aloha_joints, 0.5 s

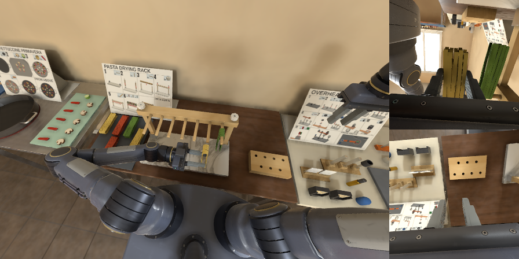R joints 64 7 57 81 -25 92 -9, 387 -399 371, 0 0 -100, 0 100 0, 30. L joints 73 81 57 136 -3 24 -116, 273 11 162, -1 -100 -1, 100 -1 0, 38. Torso joints 529. Base. Camera 42 11 730, 55 9 -83, 16 -99 0
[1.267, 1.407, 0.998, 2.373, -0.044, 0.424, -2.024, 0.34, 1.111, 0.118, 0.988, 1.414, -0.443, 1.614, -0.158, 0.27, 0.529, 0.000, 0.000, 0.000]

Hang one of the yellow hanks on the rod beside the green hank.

[1.230, 1.422, 1.005, 2.343, -0.043, 0.410, -2.014, 0.30, 1.111, 0.118, 0.988, 1.414, -0.442, 1.614, -0.159, 0.27, 0.529, 0.000, 0.000, 0.000]
